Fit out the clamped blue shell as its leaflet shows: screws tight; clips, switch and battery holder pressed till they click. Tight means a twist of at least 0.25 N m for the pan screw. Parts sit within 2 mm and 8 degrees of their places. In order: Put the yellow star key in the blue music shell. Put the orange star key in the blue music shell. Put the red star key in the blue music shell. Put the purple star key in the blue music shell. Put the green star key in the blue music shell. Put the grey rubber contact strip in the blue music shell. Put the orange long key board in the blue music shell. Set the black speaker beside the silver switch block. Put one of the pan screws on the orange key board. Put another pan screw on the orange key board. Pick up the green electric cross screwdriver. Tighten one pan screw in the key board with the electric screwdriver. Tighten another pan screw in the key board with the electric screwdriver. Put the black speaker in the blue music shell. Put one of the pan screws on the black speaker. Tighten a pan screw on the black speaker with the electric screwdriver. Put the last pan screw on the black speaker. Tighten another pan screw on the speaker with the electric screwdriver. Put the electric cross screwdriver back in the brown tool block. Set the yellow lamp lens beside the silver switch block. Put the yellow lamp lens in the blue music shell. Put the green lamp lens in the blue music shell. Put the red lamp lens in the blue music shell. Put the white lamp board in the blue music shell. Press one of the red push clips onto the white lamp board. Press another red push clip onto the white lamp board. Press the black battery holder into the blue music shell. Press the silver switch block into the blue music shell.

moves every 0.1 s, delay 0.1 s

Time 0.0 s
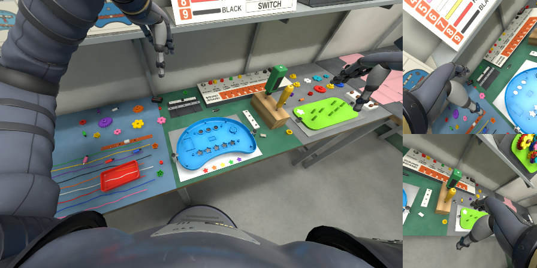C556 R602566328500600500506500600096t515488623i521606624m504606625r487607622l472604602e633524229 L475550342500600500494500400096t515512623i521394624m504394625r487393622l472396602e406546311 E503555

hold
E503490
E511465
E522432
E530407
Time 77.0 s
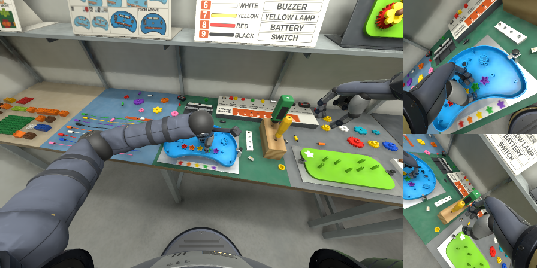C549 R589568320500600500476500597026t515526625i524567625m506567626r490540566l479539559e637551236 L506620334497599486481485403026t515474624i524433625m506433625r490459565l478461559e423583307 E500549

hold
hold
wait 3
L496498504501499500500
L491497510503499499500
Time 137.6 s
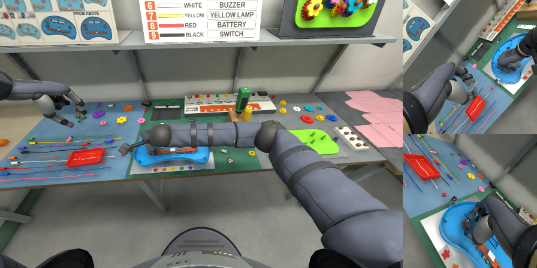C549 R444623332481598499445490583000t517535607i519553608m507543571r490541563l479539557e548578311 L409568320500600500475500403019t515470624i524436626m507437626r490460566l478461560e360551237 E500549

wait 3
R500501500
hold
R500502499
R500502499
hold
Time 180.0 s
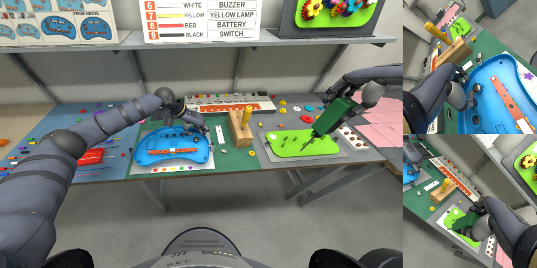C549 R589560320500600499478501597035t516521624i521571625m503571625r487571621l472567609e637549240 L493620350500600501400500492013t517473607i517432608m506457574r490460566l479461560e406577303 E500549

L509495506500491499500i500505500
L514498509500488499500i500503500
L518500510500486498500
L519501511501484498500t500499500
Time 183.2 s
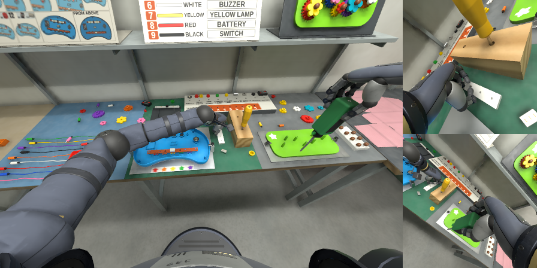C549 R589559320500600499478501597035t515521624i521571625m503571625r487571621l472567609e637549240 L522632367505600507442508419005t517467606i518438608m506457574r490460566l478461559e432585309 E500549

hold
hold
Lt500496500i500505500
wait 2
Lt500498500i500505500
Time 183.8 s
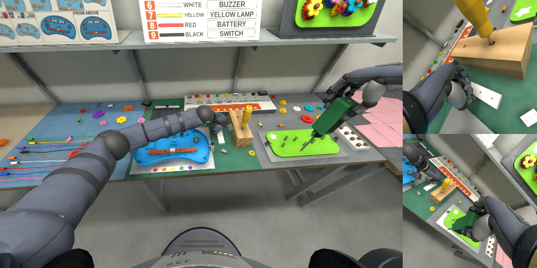C549 R589559320500600499478501597035t515521624i521571625m503571625r487571621l472567609e637549240 L522632367505600507442508419000t517464606i518442608m506457574r490460566l478461559e432585309 E500549

Li500505500
Lt500503500i500501500
Lt500502499i500500499m500500499r500500499
Lm500500498r500500498l501500499
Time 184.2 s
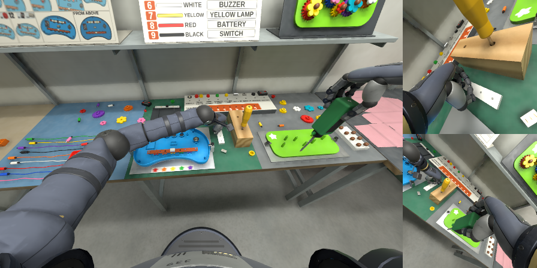C549 R589559320500600499478501597035t515521624i521571625m503571625r487571621l472567609e637549240 L522632367505600507442508419000t517465606i519444608m506457574r490460566l478461559e432584309 E500549

Lt500499499i500502499
Lm500500498r500500498l501500498
hold
L500499500i500501500
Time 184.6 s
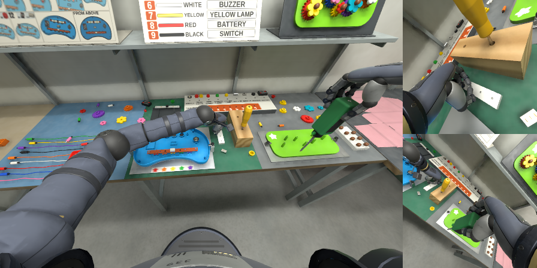C549 R589559320500600499478501597035t515521624i521571625m503571625r487571621l472567609e637549240 L522632367505600507442508419000t517465606i519445607m506457572r490460564l479461558e432584309 E500549

hold
L500499499
L500498499
hold
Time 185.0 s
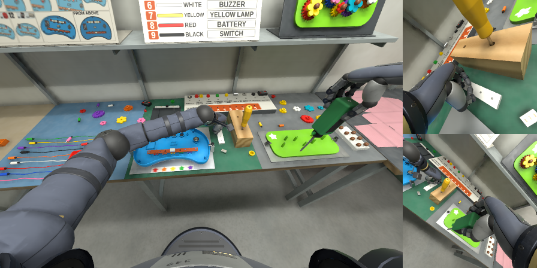C549 R589559320500600499478501597035t515521624i521571625m503571625r487571621l472567609e637549240 L522632367505600507442508419000t517465606i519445608m506457572r490460564l479461557e432584309 E500549

hold
L499499500
L499498500
hold
hold
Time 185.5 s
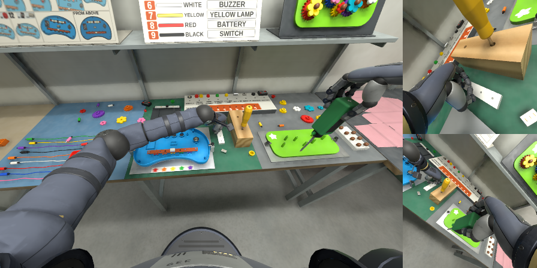C549 R589559320500600499478501597035t515521624i521571625m503571625r487571621l472567609e637549240 L522631367505600507442508419000t517465606i519445608m507457572r490460564l479461557e432584309 E500549

hold
hold
hold
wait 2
L500499500
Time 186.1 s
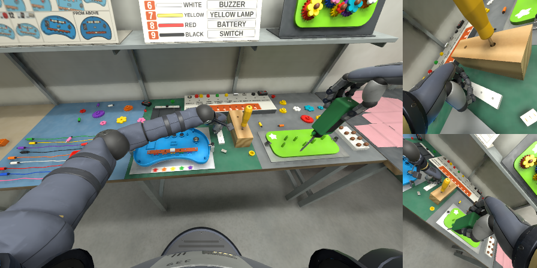C549 R589559320500600499478501597035t515521624i521571625m503571625r487571621l472567609e637549240 L522631367505600507442508419000t517465606i519445608m507457572r490460564l479461557e432584309 E500549

L500498500
hold
hold
hold
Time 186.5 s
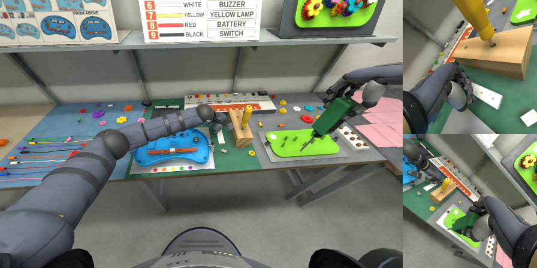C549 R589559320500600499478501597035t515521624i521571625m503571625r487571621l472567609e637549240 L522631367505600507442508419000t517465606i519445608m507457572r490460564l479461557e432584309 E500549

L500499500
hold
hold
hold
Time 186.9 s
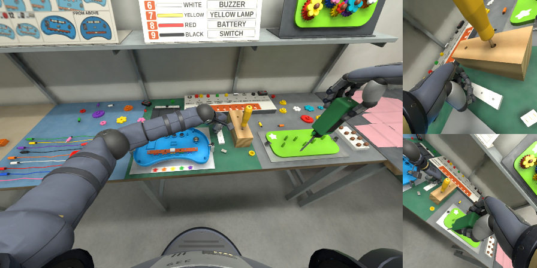C549 R589559320500600499478501597035t515521624i521571625m503571625r487571621l472567609e637549240 L522631367505600507442508419000t517465606i519445608m507457572r490460564l479461557e432584309 E500549

L500501500
L500503500
hold
L499501499
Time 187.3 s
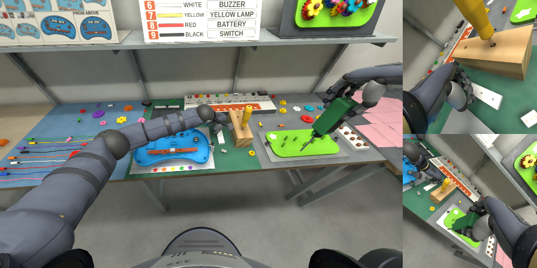C549 R589559320500600499478501597035t515521624i521571625m503571625r487571621l472567609e637549240 L522631367505600507442508419000t517465606i519445608m507457572r490460564l479461557e432584309 E500549

hold
hold
L500500500
hold
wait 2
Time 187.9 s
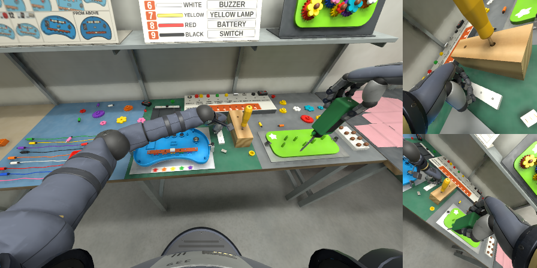C549 R589559320500600499478501597035t515521624i521571625m503571625r487571621l472567609e637549240 L522632367505600507442508419000t517465606i519445608m507457572r490460564l479461557e432584309 E500549

Lt500501500i500499500
Lt500503500i500498500
Lt500504500i499495500
Lt500502500i499494500m500500501r500500501l500500501
Lt500501501m500500502r500500502l500500502
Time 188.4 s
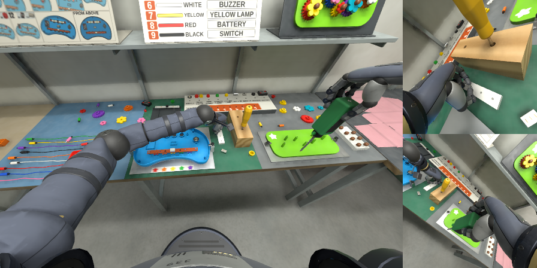C549 R589559320500600499478501597035t515521624i521571625m503571625r487571621l472567609e637549240 L522632367505600507442508419003t517468605i518442608m506457572r490460564l479461557e432584309 E500549

hold
Lm500500502
hold
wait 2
L499497500500498500500
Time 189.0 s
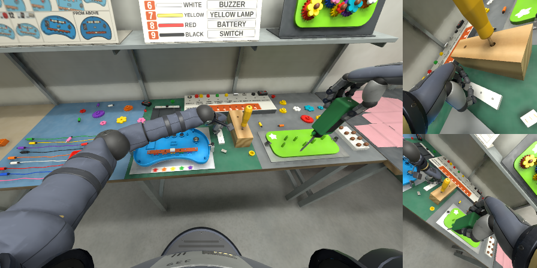C549 R589559320500600499478501597035t515521624i521571625m503571625r487571621l472567609e637549240 L522632367505600507442508419005t517468606i518439608m507457574r490460566l479461559e432584309 E500549

Rt500543482m501487496r501494499 L499493500500496500500
L500491500500493500500
L500491499500489500500e506495503
L500492499500488500500
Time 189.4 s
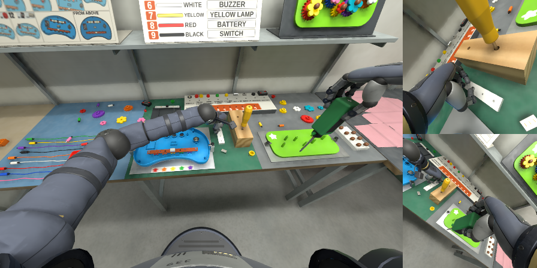C549 R589559320500600499478501597035t514521624i521571625m504572626r488572622l472567609e637549240 L522629367504600507449508414005t517468606i518439608m507457574r490460566l479461559e433584309 E500549

L499494499500488500500
L499500499500487500500
L500506498500488500500
Rt503543482i499476492m501486495r501492498 L500509499500491500500
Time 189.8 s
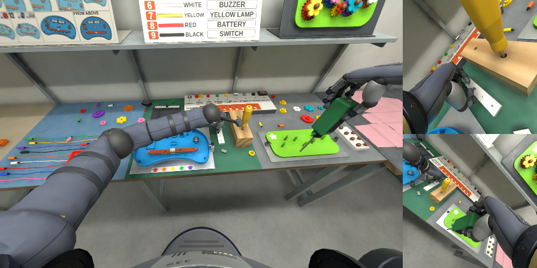C549 R589559320500600499478501597035t513521624i521571625m504572626r488572622l472567609e637549240 L521628367503600508468509406005t517468606i518438608m507457574r490460566l479461559e436584309 E500549

L500509499500494500500
L500507499
L499505499
L499503500
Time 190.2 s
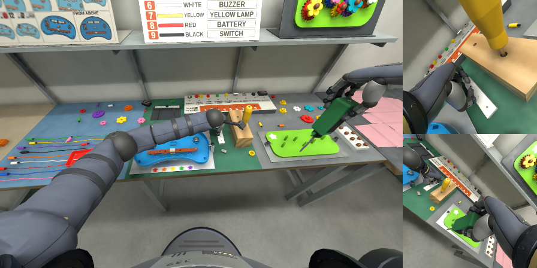C549 R589560320500600499478501597035t513521624i520571625m504572626r488572622l472567609e637549240 L521632366503600508473508404005t517468606i518438608m507457574r490460566l479461559e438586308 E500549

Rt504543482
hold
hold
L500499500500499500500
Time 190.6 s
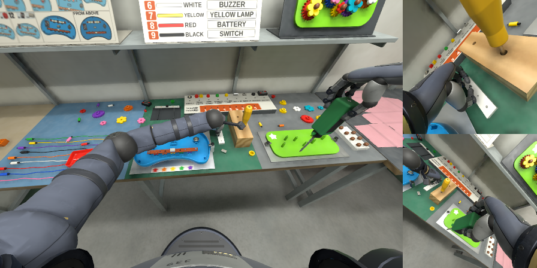C549 R589560320500600499478501597035t514521624i520571625m504572626r488572622l472567609e637549240 L521632366503600508473508404005t517468606i518438608m507457574r490460566l479461559e438586308 E500549

hold
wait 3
L498500501
Rt505543482m500486495 L498501501
L498501501
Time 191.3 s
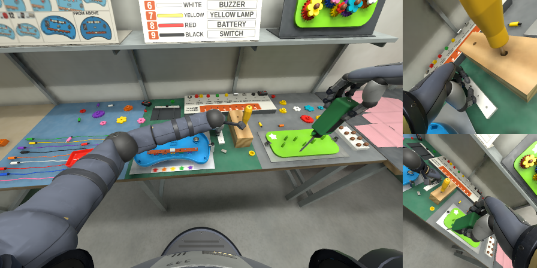C549 R589559320500600499478501597035t514521624i520571625m504572626r488572622l472567609e637549240 L521632367502600508474508404005t517468606i518438608m507457574r490460566l479461559e438586308 E500549

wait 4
L500499500
hold
L500499499
L500499499
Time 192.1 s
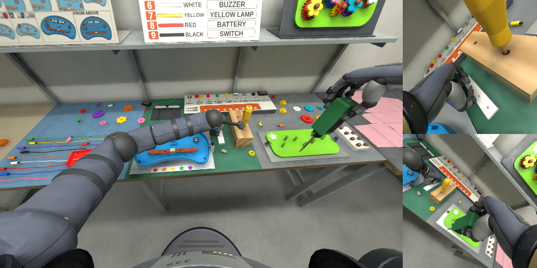C549 R589559320500600499478501597035t516521624i520571625m504571626r488571622l472567609e637549240 L521632367502600508474508404005t517468606i518438608m507457574r490460566l479461559e438586308 E500549

hold
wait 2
Lt500495500i500505500
hold
hold
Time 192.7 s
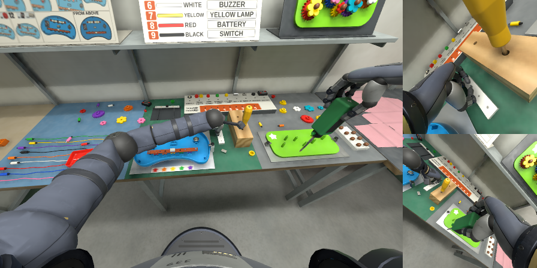C549 R589559320500600499478501597035t516521624i520571625m504571626r488571622l472567609e637549240 L521632367502600508474508404001t517465606i518442608m507457574r490460566l479461559e438586308 E500549

Li501505500
Li500505500
Lt500503500
Lt500501499i500500499m500500499
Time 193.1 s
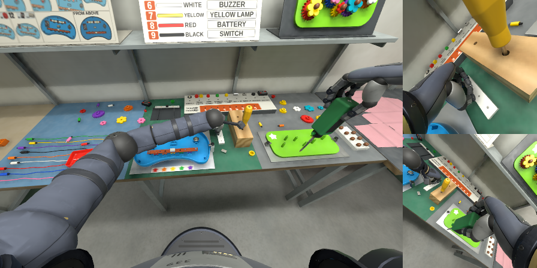C549 R589559320500600499478501597035t516521624i520571625m504571626r488571622l472567609e637549240 L521632367502600508474509404000t517464607i519445608m507457574r490460566l479461559e438586308 E500549

Lt501501499m500500498r500500499l500500499
Lt500498499i500501499r500500498
Lm500500498
Ll500500499
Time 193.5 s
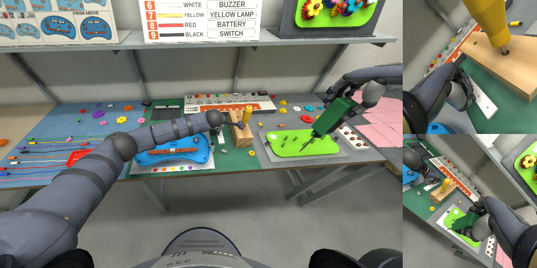C549 R589560320500600499478501597035t516521624i520571625m504571626r488571622l472567609e637549240 L521632367502600508474508404000t517465606i519446607m507457572r490460564l479461558e438586308 E500549

Lt500499500
L500499500r500499499
L500498500
hold
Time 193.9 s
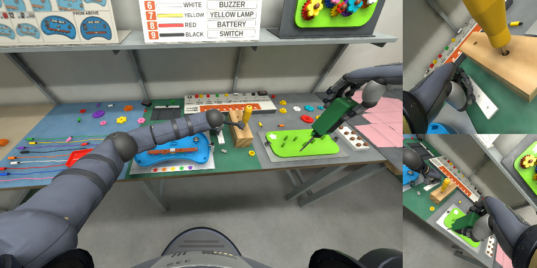C549 R589559320500600499478501597035t516521624i520571625m504571626r488571622l472567609e637549240 L521632367502600508474508404000t517465606i519446608m507457572r490460563l478461558e438586308 E500549

hold
L499498500
hold
L499498500
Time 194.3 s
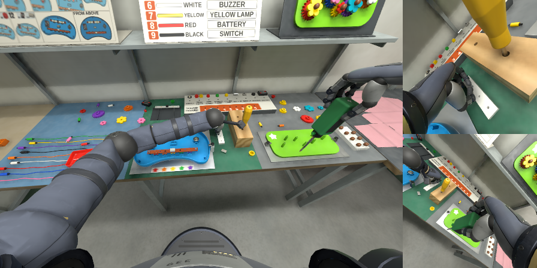C549 R589559320500600499478501597035t516521624i520571625m504571626r488571622l472567609e637549240 L521631367502600508474508404000t517465606i519446607m507457572r490459563l478461558e438586308 E500549

Li500501500
hold
L500499500t501498499
hold
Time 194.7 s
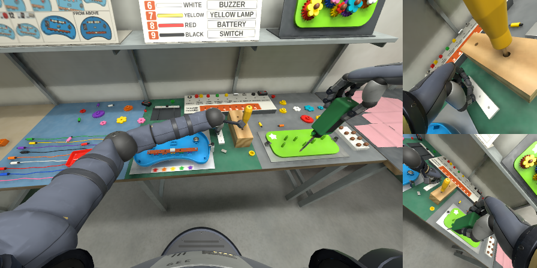C549 R589559320500600499478501597035t516521624i520571625m504571626r488571622l472567609e637549240 L521631367502600508474508404000t517465606i519446608m507457571r490459563l478461558e438586309 E500549

hold
hold
L500498499
Rt502543482r500493498 L500497499
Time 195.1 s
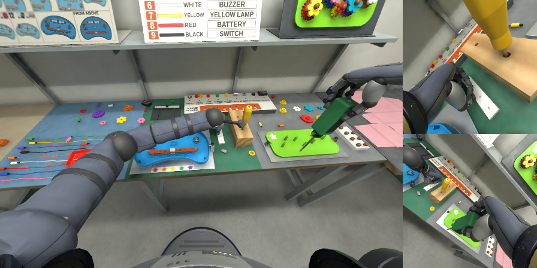C549 R589559320500600499478501597035t516521624i520571625m504571626r488571622l472567609e637549240 L521631367502600508474508404000t518464606i519446608m507457571r490459563l478461558e438586309 E500549

L499495499
L499493499
L498490499500499500500
L495488498500497500500
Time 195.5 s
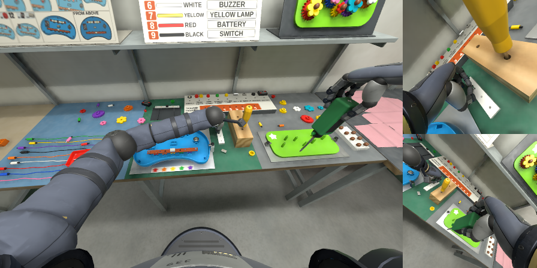C549 R589559320500600499478501597035t515521624i520571625m504571626r487571621l472567609e637549240 L521628367502600508474509404000t518464606i519446608m507457571r490459563l478461558e437585309 E500549

L487486494500493500500
L479485489500489500500e486495501
L471485485500485500500e481495500
L466486483500484501500
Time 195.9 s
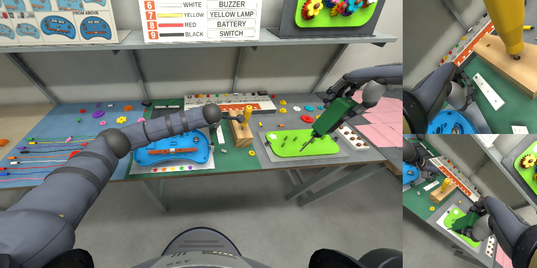C549 R589559320500600499478501597035t515521624i520571625m504571626r487571621l472567609e637549240 L514622364502600509486509401000t518464606i519446608m507457571r490459563l478461558e434583309 E500549

L464489483500483501500
L464493483499483500500
L467497484499485500500
L471502486499487501500
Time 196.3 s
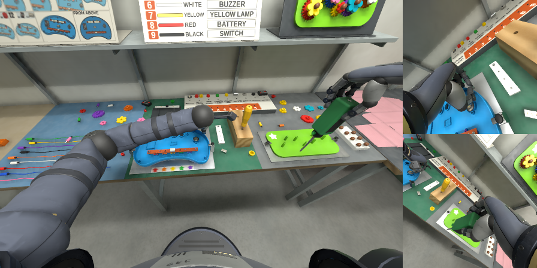C549 R589559320500600499478501597035t515521624i520571625m504571626r487571621l472567609e637549240 L498618356499600509513509401000t518464606i519446608m507457571r490459563l478461558e423584307 E500549

L480508491500490501500
L488510495500492500500
L495510498
L498507500499498501500e500499500
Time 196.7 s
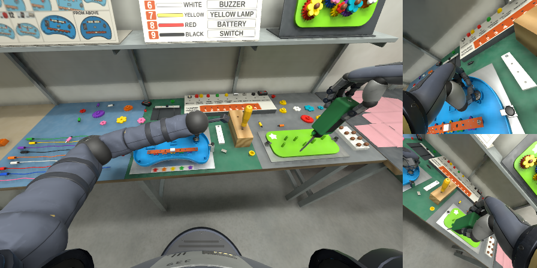C549 R589559320500600499478501597035t515521624i520571625m504571626r487571621l472567609e637549240 L492621353498600508524509403000t518464606i519446608m507457571r490459563l478461558e420587305 E500549

hold
hold
hold
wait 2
L497502499504500493500t499499500i500502499
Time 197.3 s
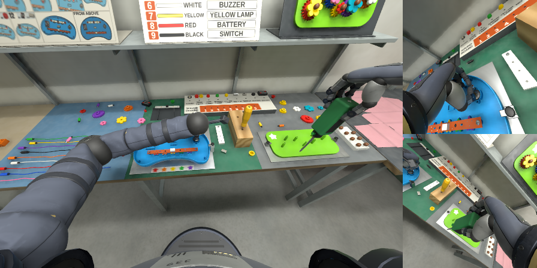C549 R589560320500600499478501597035t515521624i520571625m504571626r487571621l472567609e637549240 L491623353497600508525508403000t518464606i519446608m507457571r490459563l478461558e420587305 E500549

L496504499506500487500
L496504499504500489500
L498501499
hold
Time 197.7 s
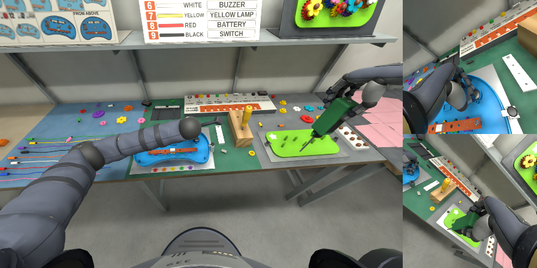C549 R589560320500600499478501597035t515521624i520571625m504571626r487571621l472567609e637549240 L491624353510599513526510404000t517465607i519447608m507457571r490459563l478461558e415590302 E500549

hold
hold
hold
hold
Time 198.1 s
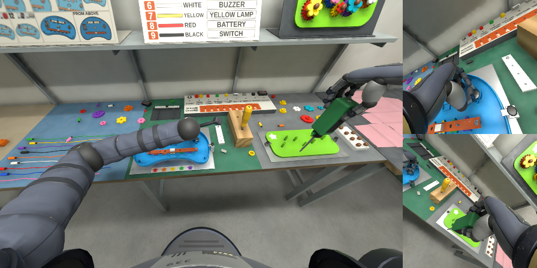C549 R589560320500600499478501597035t515521624i520571625m504571626r487571621l472567609e637549240 L491624353511599513526510404000t517465607i519447608m507457571r490459563l478461558e414590301 E500549

hold
hold
hold
L499500500
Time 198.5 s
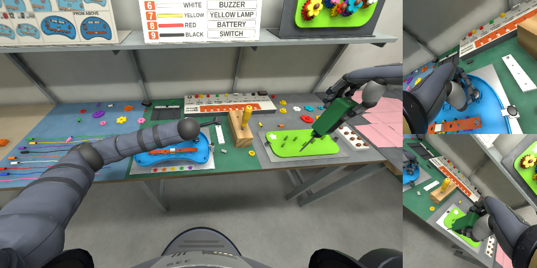C549 R589560320500600499478501597035t515521624i520571625m504571626r487571621l472567609e637549240 L491624353511599513526510404000t517465607i519447608m507457571r490459563l478461558e414590301 E500549

hold
L499501499
Rt501543482 L500502499
L500502499
L500502500
hold
